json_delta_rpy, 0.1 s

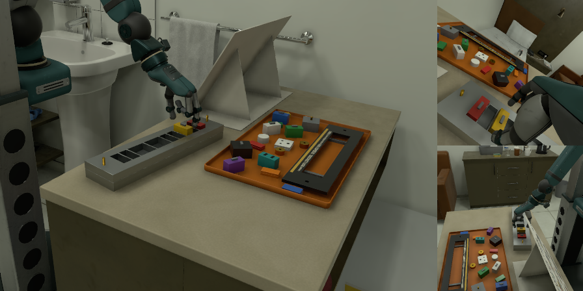R 115 -483 77, 16 -3 -99, -14 -99 0, 35, tips 15 12 125, 16 81 126, 6 43 74. Base. Camera -727 -1008 475, 81 41 -43, 48 -88 6

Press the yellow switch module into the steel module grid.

{"arm": {"grip": 0.19, "thumb": {"thumb_x": 0.0, "thumb_y": 5.0, "thumb_z": 0.0}, "index": {"index_x": 0.0, "index_y": -5.0, "index_z": 0.0}}}
